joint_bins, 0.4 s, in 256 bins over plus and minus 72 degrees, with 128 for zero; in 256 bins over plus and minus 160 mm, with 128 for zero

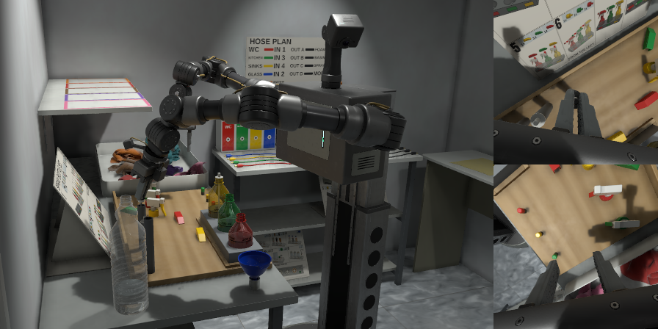R joints 145 74 -134 126 -84 17 -99, 374 -461 221, 5 9 -99, 84 -54 0, 50. L joints 103 -11 -111 52 -53 21 106, 660 -111 198, 21 -34 -91, -84 -54 0, 8. Torso joints 741. Base. Camera 1110 1188 695, -51 -81 -29, -85 53 2

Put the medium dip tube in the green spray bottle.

128 128 128 128 128 128 128 116 137 127 129 125 123 137 127 14 128 128 128 128
